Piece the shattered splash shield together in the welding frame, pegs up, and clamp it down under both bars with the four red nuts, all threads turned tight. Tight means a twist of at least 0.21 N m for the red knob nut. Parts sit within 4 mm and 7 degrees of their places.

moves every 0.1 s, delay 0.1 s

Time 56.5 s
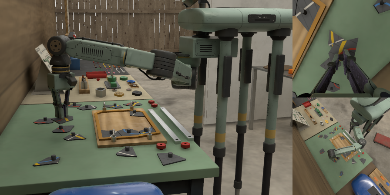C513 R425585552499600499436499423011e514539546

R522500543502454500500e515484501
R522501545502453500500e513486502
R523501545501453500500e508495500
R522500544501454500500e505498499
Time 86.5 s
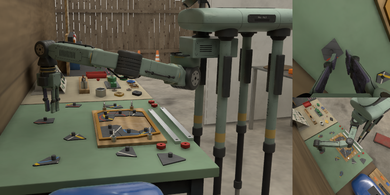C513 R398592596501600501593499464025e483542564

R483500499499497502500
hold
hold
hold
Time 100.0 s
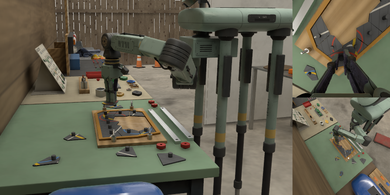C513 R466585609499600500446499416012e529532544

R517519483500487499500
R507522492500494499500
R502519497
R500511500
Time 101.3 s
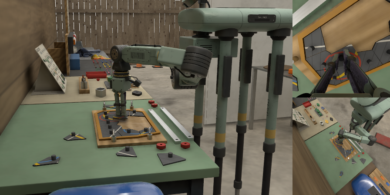C513 R474597600500600500467500406012e543537541

R500506500e500498501
R500503501e499500500
R499501501
hold
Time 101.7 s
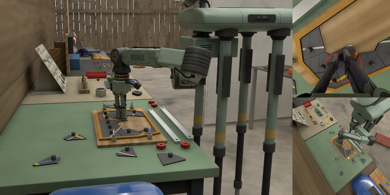C513 R474600600500600500467500406012e543537541

R498501501
hold
hold
hold
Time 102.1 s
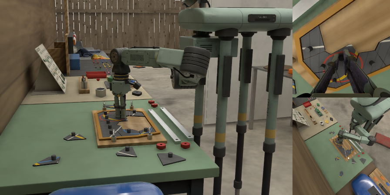C513 R474600601500600500467500406012e542537541

R500496500
R500493500
R500491500
R500491500
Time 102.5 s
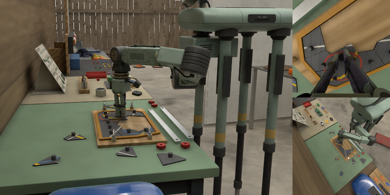C513 R474598601500600500467500406012e542537541

R500491500
R500493500
R500496500
hold
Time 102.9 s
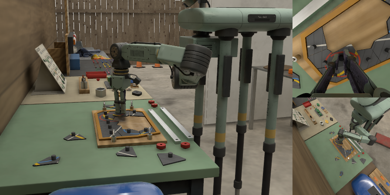C513 R474594601500600500467500406012e543536542

hold
hold
R500503500
R501507499
R502509499
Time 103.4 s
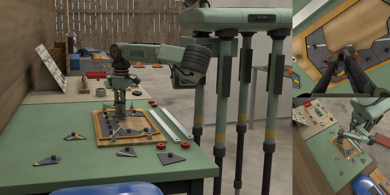C513 R474595600500600500467500406012e542536542

R501509499
R500508500
R500507500
R500504500
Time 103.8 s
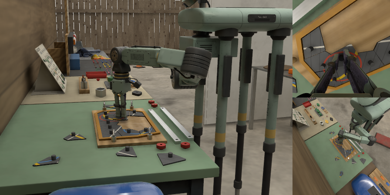C513 R474599600500600500467500406012e543538541

hold
R499500501
R498501502
hold
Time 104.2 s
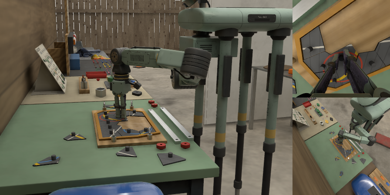C513 R474600600500600500467500406012e542538541

hold
R500496500e502495502
R500493500
R500491500
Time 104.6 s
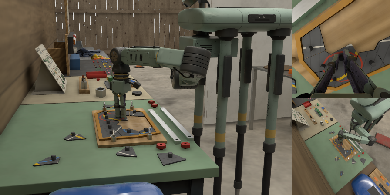C513 R474599601500600500467500406012e542537541

R500490500
R500491500
R500494500
R500497500
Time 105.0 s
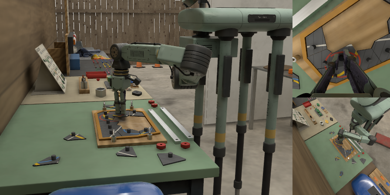C513 R474595601500600500467500406012e543536542

hold
hold
R500503499
R501506499
R501508499
